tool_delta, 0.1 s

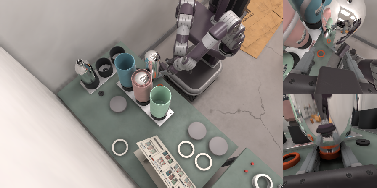R 21 1559 718, -84 -4 -54, -54 -7 84, 50. L 102 1307 656, -50 82 28, 48 0 88, 72. Base. Camera 1574, -4 94 35, 100 4 0

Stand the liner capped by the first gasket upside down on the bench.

R499499499500500500490 L500500500 B500500500
